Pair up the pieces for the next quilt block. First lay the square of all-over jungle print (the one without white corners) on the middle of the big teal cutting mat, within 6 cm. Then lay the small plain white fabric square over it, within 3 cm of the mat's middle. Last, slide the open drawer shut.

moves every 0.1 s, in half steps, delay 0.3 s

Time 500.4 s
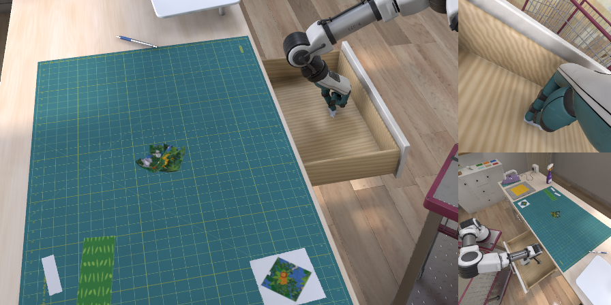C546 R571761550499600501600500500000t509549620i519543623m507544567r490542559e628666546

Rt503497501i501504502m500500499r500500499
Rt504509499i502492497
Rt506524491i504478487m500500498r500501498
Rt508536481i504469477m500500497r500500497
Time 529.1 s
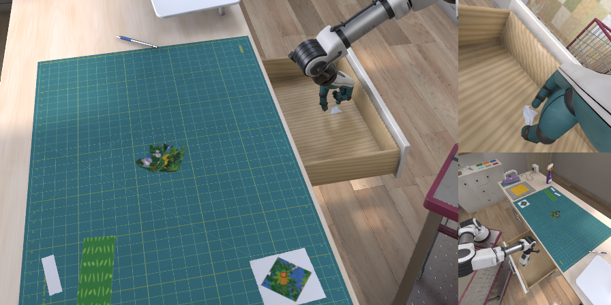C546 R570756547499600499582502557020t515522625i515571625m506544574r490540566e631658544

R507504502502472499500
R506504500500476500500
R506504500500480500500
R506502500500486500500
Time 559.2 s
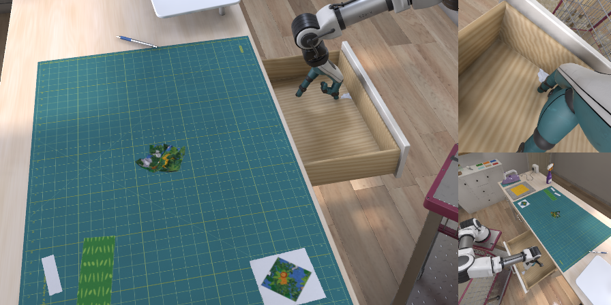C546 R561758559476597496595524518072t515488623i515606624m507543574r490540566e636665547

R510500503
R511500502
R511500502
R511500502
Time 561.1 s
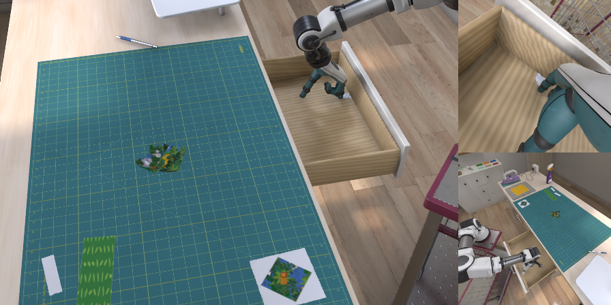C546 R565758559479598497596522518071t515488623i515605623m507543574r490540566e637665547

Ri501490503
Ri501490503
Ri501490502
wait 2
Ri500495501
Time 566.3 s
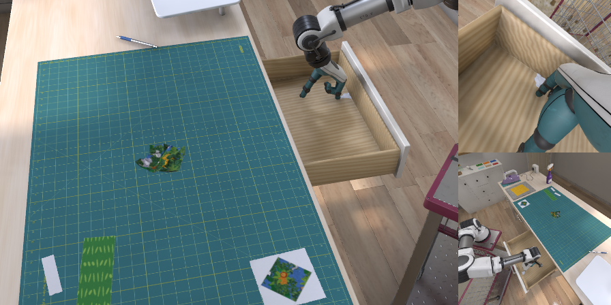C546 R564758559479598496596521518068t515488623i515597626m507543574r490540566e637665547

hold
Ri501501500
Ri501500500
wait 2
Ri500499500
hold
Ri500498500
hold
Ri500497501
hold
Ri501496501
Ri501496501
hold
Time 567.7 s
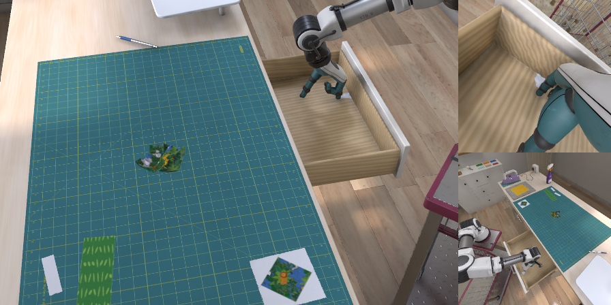C546 R565758559479598496596521518068t515488623i515598625m507543574r490540566e637665547

Ri500497501
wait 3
Ri500499500
hold
hold
Ri499500500
Ri499500500
Ri500501500
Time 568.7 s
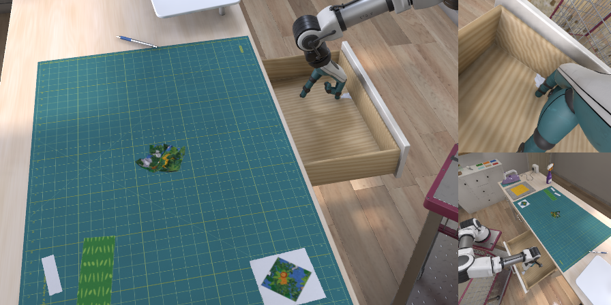C546 R564758559479598496596521518067t515488623i515596626m507543574r490540566e637665547

hold
hold
Ri500501499
Ri500502499
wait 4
Ri499501500
hold
Ri499500500
Ri500499500
Ri501500500
hold
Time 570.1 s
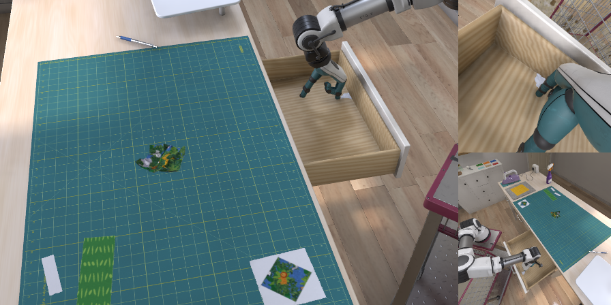C546 R565758559479598496596521518067t515488623i515596626m507543574r490540566e637665547

hold
hold
Ri500499500
hold
hold
hold
Ri500498501
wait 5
Ri501500500
hold
hold
Ri500501500
hold
hold
Ri500502499
hold
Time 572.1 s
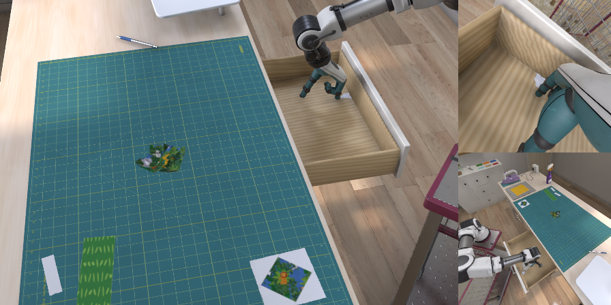C546 R564758559479598496596521518067t515488623i515596626m507543574r490540566e637665547

Ri500503499
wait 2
R496498500500500500500
R490498497501500497500
R486496497500500496500i500499500
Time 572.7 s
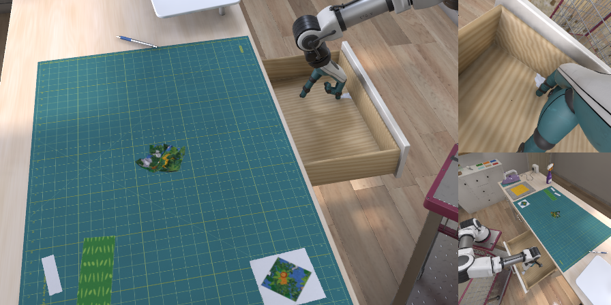C546 R564758559479598496596521518068t515488623i515598626m507543574r490540566e637665547

R487494499500500496500i500503499
Ri500506499
Ri500506499
hold
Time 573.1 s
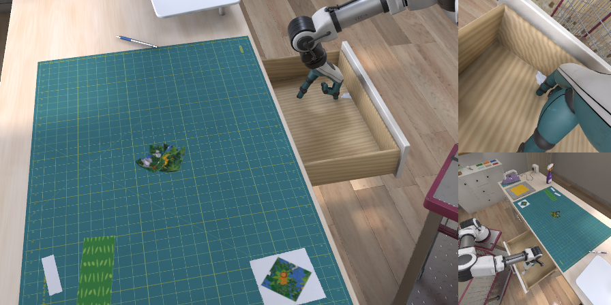C546 R562758559482598496597519518068t515488623i515599625m507543574r490540566e634666547

Ri500501500
hold
hold
hold
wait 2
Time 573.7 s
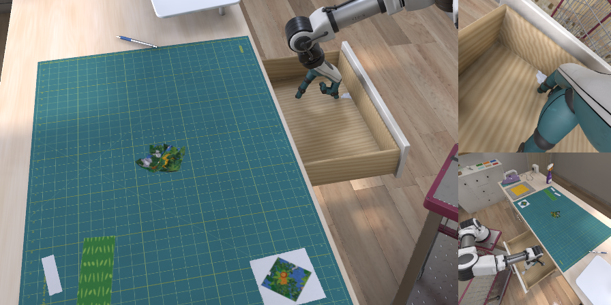C546 R561758559482598497597518518071t515488623i515604624m507543574r490540566e632666547

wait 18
R502498499
R503500501
R504502500
R507502502
R509500501
R509498501
R510496503
R510496503i500502499
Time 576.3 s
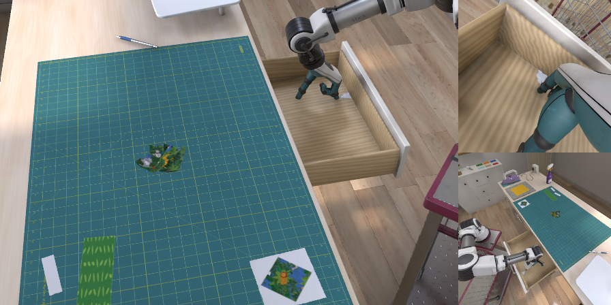C546 R562759559482598497597518518071t515488623i515604624m507543574r490540566e632666547

R509498501502500499500
R506498500501500497500
R506496500500500496500i500503499
R504496500500500496500
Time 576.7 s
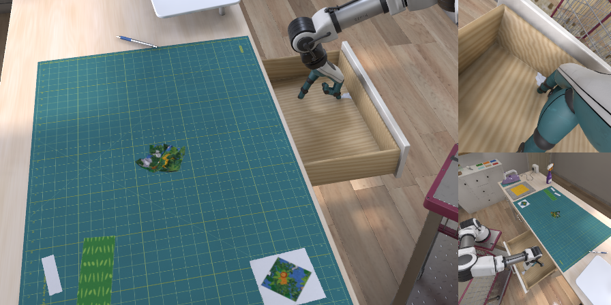C546 R563758559482598497597518518071t515488623i515604624m507543574r490540566e634666547

R503494501500500494500
R503494501502500493500
R504494500502500493500
R504494500502500493500
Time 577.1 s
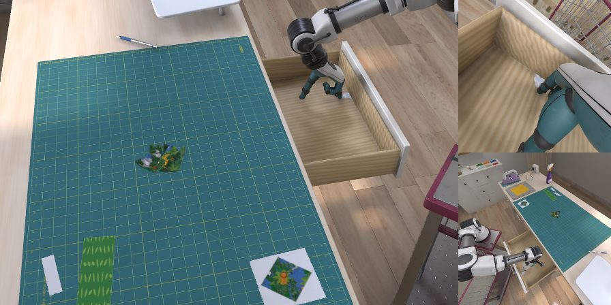C546 R564758559485599497597515518071t515488623i515604624m507543574r490540566e633665547

hold
R502496499
hold
hold
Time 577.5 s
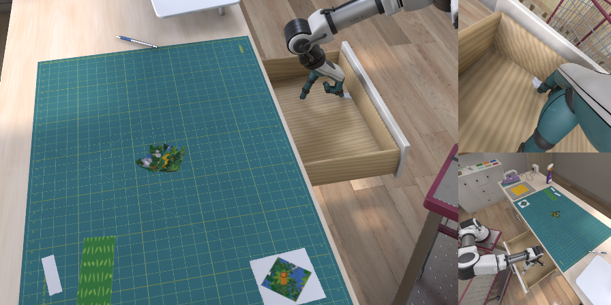C546 R565758559490600498598510518071t515488623i515605624m507543574r490540566e630665546

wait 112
R504498500499500498500
hold
R506500500501500497500
R507498502501500497500
R507496502501500497500
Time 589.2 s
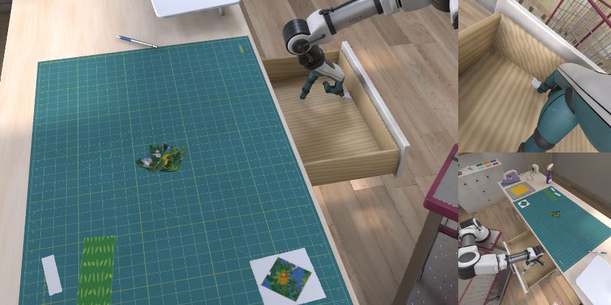C546 R565758559491600498598509518071t515488623i515605624m507543574r490540566e630665546

R507494502501500497500
R506494500
R506494500499500498500
R504496500499500498500
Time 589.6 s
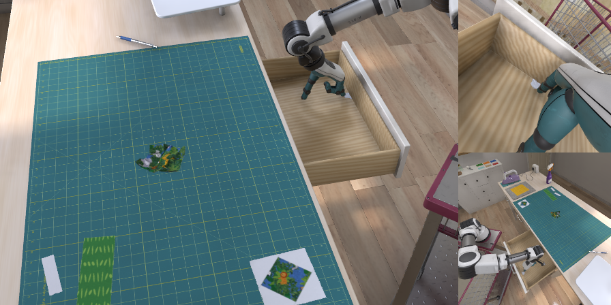C546 R566758560493600499598507518071t515488623i515605624m507543574r490540566e629665546

R503496501
hold
hold
hold
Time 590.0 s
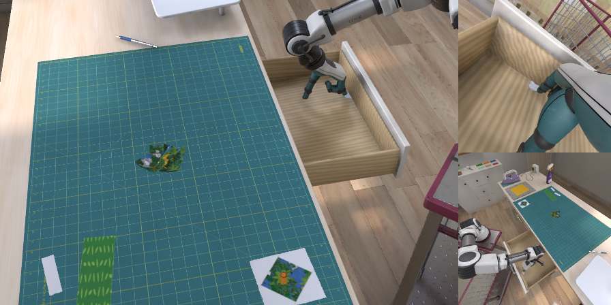C546 R567757560495600499598505518071t515488623i515605624m507543574r490540566e629665546

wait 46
R496496500499500503500
R489496498498500507500
R484498497499500509500
R486498497500500511500
R489500498498500511500
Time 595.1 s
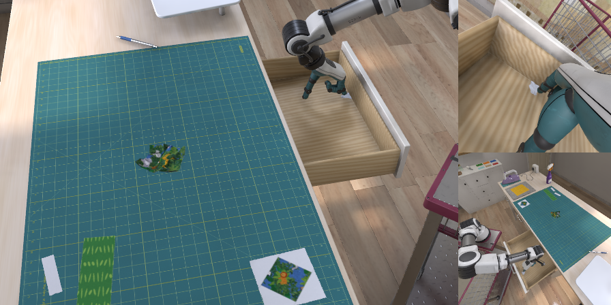C546 R566757560494600499598506518071t515488623i515605624m507543574r490540566e629665546

R493502498497500510500
R497504499
R503504501
R505502502501500502500
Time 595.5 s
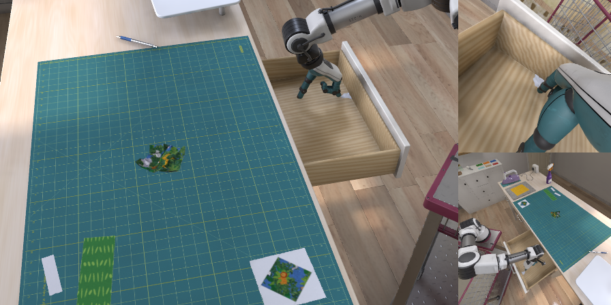C546 R562757559487599498597513518071t515488623i515605624m507543574r490540566e630665546

R507500502
R509498501
R509498501
R510498503
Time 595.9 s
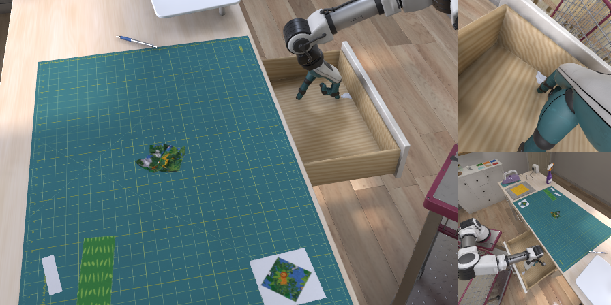C546 R562759559485599497597516518071t515488623i515605624m507543574r490540566e631666547

R510498503499500498500
R509498501500500496500
R507496502500500496500
R509496501500500496500
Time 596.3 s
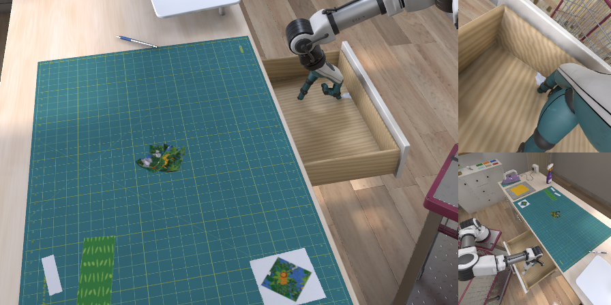C546 R563759559484599497597516518071t515488623i515605624m507543574r490540566e632666547

R509496501500500496500
R507496502502500495500
R507496502502500495500
hold
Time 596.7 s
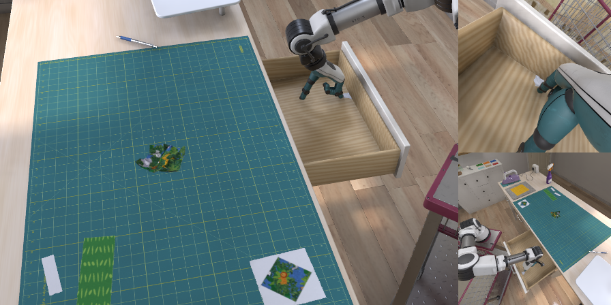C546 R565759559488599498598513518071t515488623i515605624m507543574r490540566e632666547

hold
hold
hold
hold
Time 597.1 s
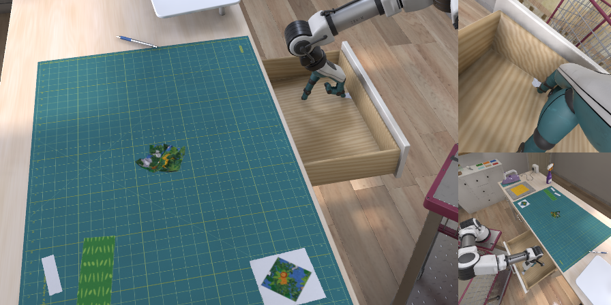C546 R566759560491600499598509518071t515488623i515605624m507543574r490540566e631666546

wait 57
R504498500499500498500
hold
R504498500501500497500
R507498502501500497500
hold
hold
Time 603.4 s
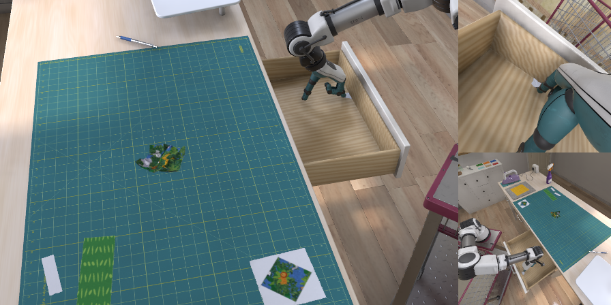C546 R566759560492600499598508518071t515488623i515605624m507543574r490540566e630666546

R500498500
R497496499
R495496498
R493498498
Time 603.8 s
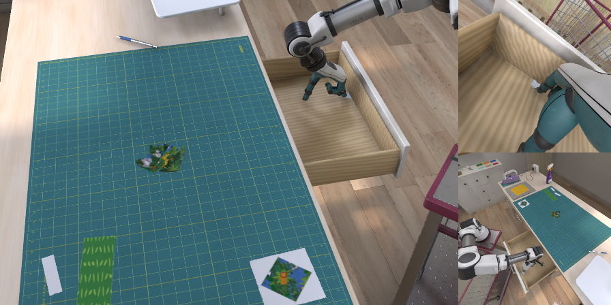C546 R567759560493600499598507518071t515488623i515605624m507543574r490540566e630666546

R489498498
R487496499
R485494495
R486492492
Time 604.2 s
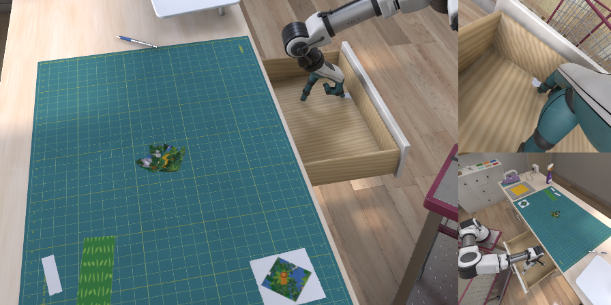C546 R565759559493600499598507518071t515488623i515605624m507543574r490540566e629666546

R488488490
R490486491
R495490493
hold
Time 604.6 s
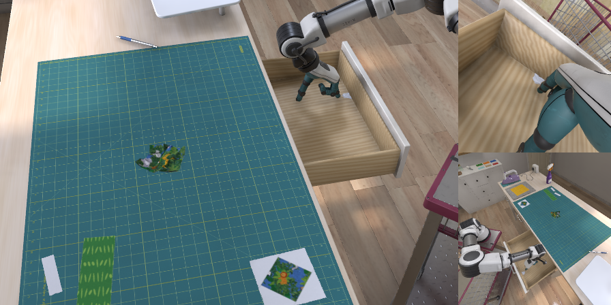C546 R562758558493600499598507518071t515488623i515605624m507543574r490540566e626667545

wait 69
R503496501500498500500
R505494502500496500500
R508492505500492500500
R511490507500490500500
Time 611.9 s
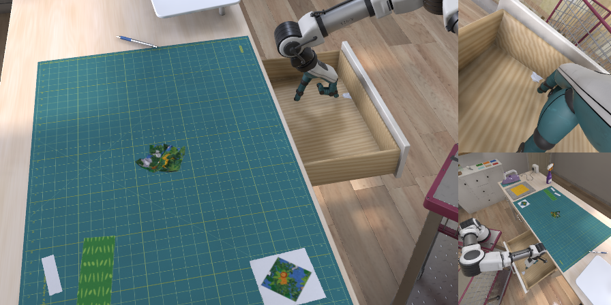C546 R560757557493600499598507518071t515488623i515605624m507543574r490540566e625666545

R514490508500488500500
R516492509500486500500
R518496508500486500500e515486499
R521498505500486500500
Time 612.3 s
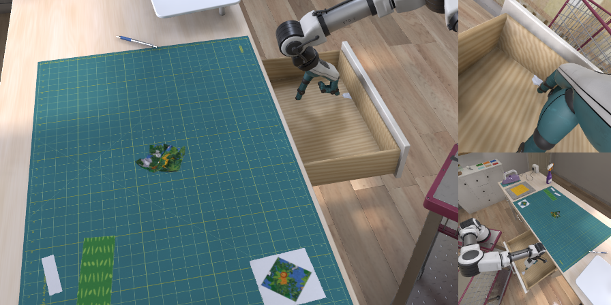C546 R561756558493600499597507523071t515488623i515605624m507543574r490540566e626665545

R523498504500486500500
R524500502498486501500
R522504500500488500500
R517508500500492500500
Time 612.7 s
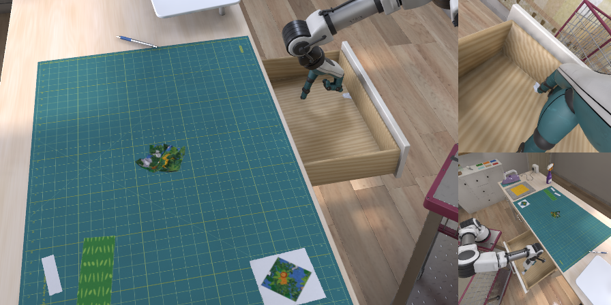C546 R565755559494600498594507534071t515488623i515605624m507543574r490540566e629662545

R513512501500494500500
R509512501
R506512500
R504510499
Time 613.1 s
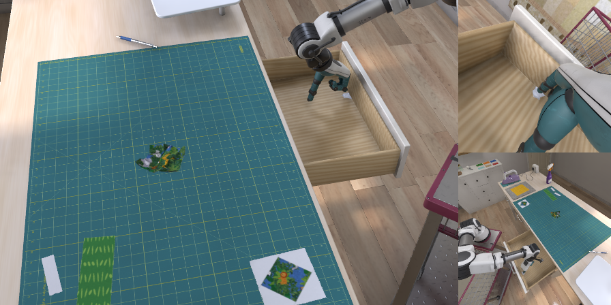C546 R569757559494600497591507542071t515488623i515605624m507543574r490540566e633661545

R502508499
R501504502
R503502501
hold
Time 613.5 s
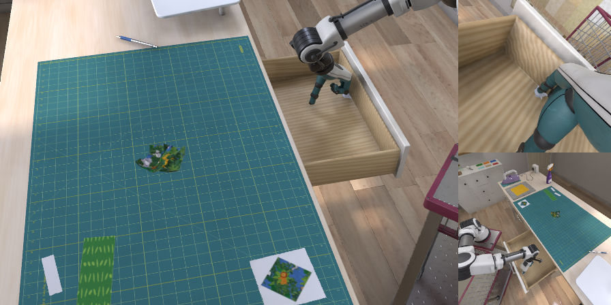C546 R570760560494600497590507543071t515488623i515605624m507543574r490540566e634663546

hold
hold
hold
hold
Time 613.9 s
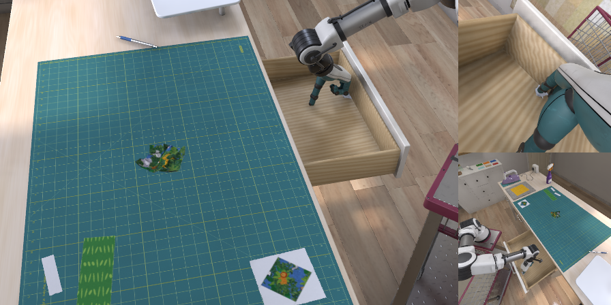C546 R570760559495600498590506543071t515488623i515605624m507543574r490540566e633663546

hold
Ri501502499
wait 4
Ri501503499
hold
Ri501504499
hold
hold
hold
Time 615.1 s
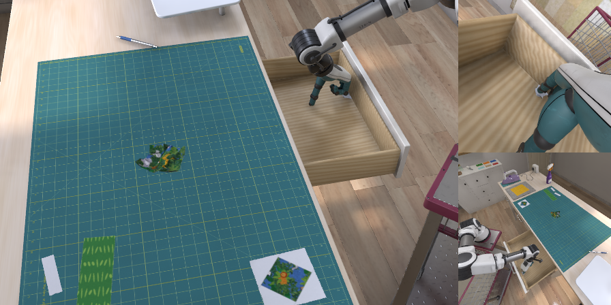C546 R570760559495600498590506543071t515488623i515605624m507543574r490540566e633663546

Ri500499500
hold
Ri500498501
hold
Ri500497501
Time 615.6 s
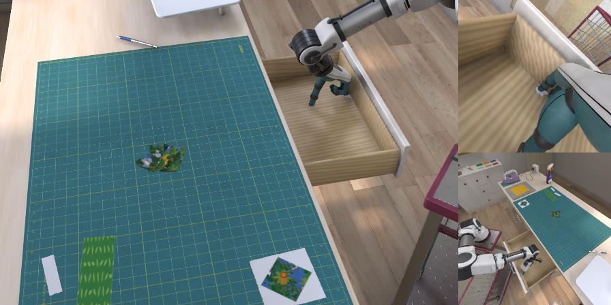C546 R570760559495600498590506543073t515488623i516608623m507543574r490540566e633663546

Ri500497501
Ri500497501
Ri500496501
hold
